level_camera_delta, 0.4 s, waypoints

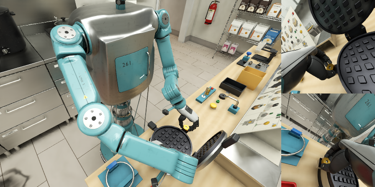R 79 603 260, -2 100 6, -38 -7 92, 22, tips 16 27 124, 21 63 125, 4 64 125. L 257 604 418, 6 100 -3, -92 7 37, 23, tips 15 -26 125, 21 -64 125, 4 -64 125. Base. Camera 1495, 3 67 74, 100 -4 0

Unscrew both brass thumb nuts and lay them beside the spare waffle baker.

R502501500500461501485t498513496i499493498m501494498 L500500500501460500485t503486497i499505499m500504499 B500500500
